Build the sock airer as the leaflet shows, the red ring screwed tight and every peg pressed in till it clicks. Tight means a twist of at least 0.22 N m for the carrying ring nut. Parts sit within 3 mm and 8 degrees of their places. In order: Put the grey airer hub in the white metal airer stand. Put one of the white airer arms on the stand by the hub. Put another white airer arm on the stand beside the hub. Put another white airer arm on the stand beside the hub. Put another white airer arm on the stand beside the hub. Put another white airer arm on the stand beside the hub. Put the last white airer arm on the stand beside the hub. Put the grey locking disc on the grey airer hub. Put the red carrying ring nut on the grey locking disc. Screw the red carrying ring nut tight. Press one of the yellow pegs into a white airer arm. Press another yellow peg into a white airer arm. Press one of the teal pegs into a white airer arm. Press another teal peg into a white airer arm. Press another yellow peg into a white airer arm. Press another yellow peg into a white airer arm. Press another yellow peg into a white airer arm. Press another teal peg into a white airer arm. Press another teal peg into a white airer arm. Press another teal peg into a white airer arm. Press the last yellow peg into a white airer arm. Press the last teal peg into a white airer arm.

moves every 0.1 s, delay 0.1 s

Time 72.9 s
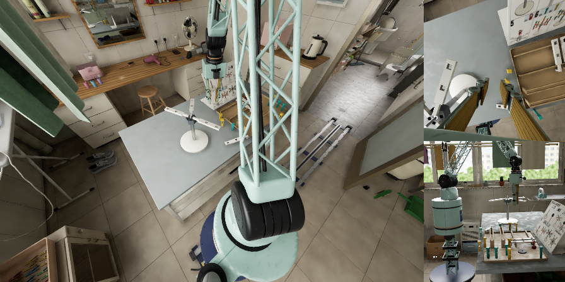C553 R506644450498600498596502527042e519470372

R552522535503491498500
R551521535502491498500
R551521535502492498500
R551522535502492498500
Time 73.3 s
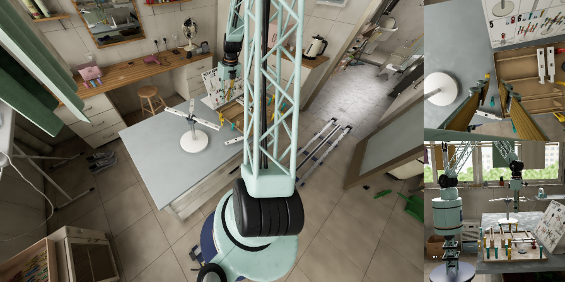C553 R529653465498600498592502540033e531480386

R551522535502491499500
R551522535503491499500
R552521535503491498500
R551521536503491498500
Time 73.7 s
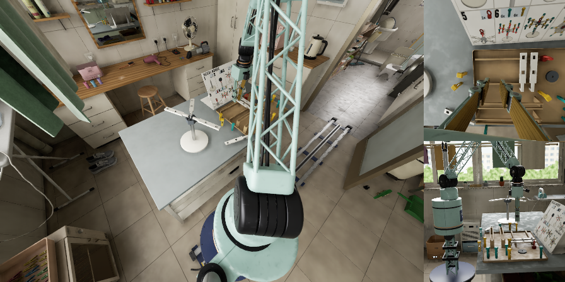C553 R552663481498600498585503552032e545493398

R549523534502492498500
R542525529502493498500
R530526522503495498500
R516524512503497498500
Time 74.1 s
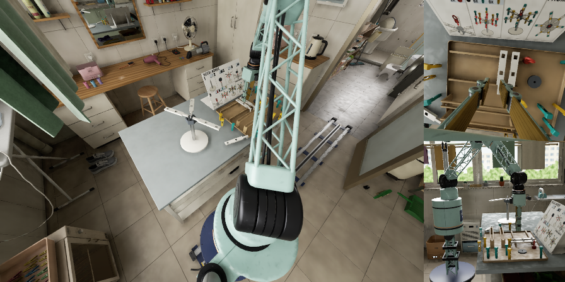C553 R572673494498600497578503562032e558509408

R506519504
R500511501
hold
hold
